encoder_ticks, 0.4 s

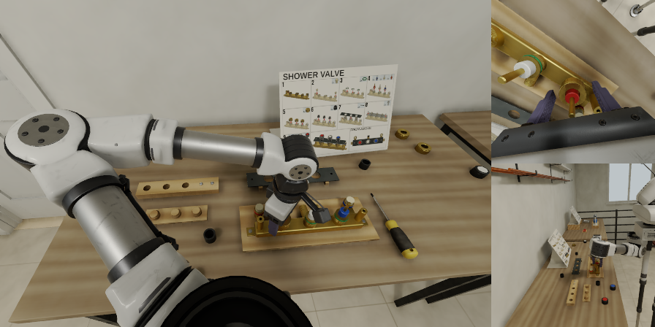R joints -48 106 87 143 78 79 39, 506 -126 71, 0 0 -100, -73 68 0, 70. Torso joints 594. Base. Head -6 47. Camera 249 -8 565, 68 -7 -73, -10 -100 0
1506,3256,3038,3672,2932,2944,2490,70,594,0,0,2048,1983,2582

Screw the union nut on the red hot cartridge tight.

1508,3292,3050,3672,2919,2911,2157,70,594,0,0,2048,1983,2582
